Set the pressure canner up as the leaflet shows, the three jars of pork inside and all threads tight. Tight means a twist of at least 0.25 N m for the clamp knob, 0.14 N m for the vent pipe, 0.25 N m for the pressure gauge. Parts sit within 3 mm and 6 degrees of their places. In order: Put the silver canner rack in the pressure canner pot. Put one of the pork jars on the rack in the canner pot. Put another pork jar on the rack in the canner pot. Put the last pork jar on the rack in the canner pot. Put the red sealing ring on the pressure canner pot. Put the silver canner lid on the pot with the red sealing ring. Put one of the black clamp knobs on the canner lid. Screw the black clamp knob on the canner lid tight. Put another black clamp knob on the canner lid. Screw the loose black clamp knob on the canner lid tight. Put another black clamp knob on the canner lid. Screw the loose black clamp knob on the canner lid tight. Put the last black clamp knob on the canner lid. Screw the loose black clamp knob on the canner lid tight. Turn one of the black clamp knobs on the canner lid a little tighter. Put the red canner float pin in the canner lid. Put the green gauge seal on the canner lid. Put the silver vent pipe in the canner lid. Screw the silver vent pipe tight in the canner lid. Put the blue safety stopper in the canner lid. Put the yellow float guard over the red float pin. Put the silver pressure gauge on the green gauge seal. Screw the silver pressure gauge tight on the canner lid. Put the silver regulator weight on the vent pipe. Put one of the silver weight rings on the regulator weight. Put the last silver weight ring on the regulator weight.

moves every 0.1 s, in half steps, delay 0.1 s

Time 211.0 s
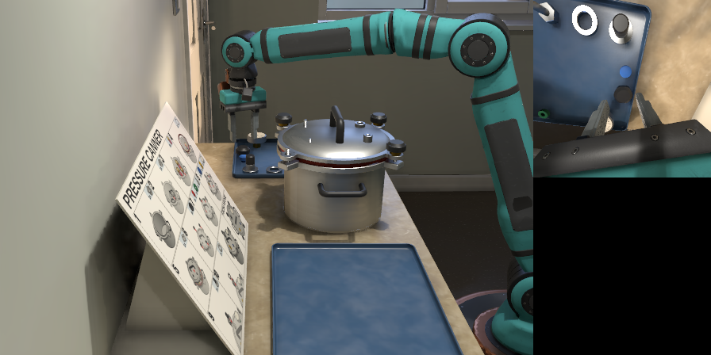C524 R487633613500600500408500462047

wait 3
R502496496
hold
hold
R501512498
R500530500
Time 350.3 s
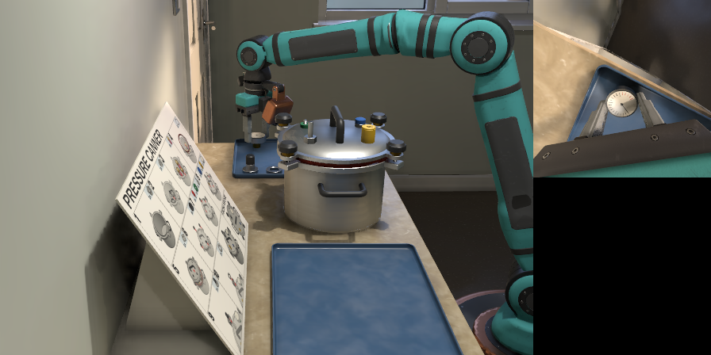C524 R495639629500600500575500566051

R501476499500500500490
R501454499
R501428499
R501412499
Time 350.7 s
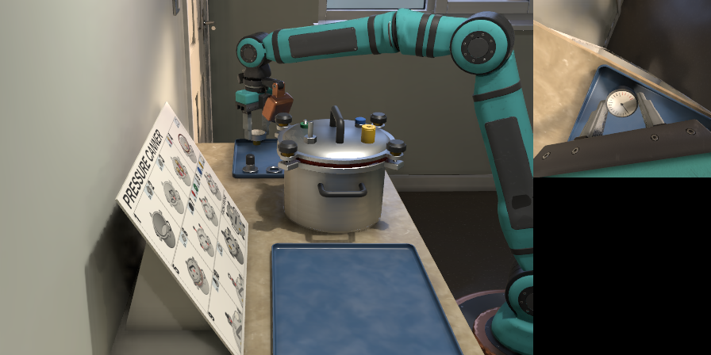C524 R495634629500600500575500566051

R501414499
R500424500
R500448500
hold
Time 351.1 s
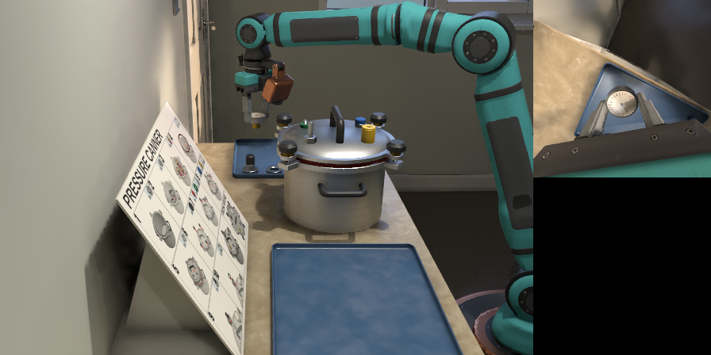C524 R495623629500600500575500566051

R503484500
hold
hold
hold
